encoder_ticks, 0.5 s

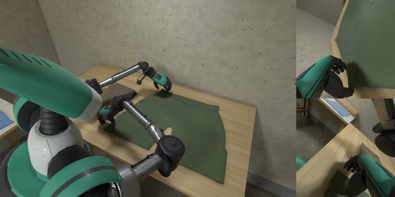R joints 87 2 -87 97 90 -61 -25, 305 213 39, 0 -1 -100, -42 91 -1, 52, tips 15 14 124, 21 80 125, 4 81 125, -12 81 122, -28 83 109. L joints 74 31 -40 53 73 -62 -71, 741 271 43, 39 17 -91, -40 92 0, 52, tips 15 -14 124, 21 -80 125, 4 -81 125, -12 -81 122, -27 -83 109. Torso joints 179. Base. Camera 80 -460 762, 46 62 -63, 80 -60 -1
3040,2074,1063,3147,3076,1359,1769,52,15,14,124,21,80,125,4,81,125,-12,81,122,-28,83,109,2893,2406,1589,2647,2880,1340,1235,52,15,-14,124,21,-80,125,4,-81,125,-12,-81,122,-27,-83,109,179,0,0,2048

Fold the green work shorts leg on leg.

3026,2069,1054,3127,3070,1367,1751,52,15,14,124,21,80,125,4,81,125,-12,81,122,-27,83,109,2865,2410,1616,2633,2919,1357,1178,51,15,-14,124,21,-80,125,4,-81,125,-12,-81,122,-27,-83,109,179,0,0,2048
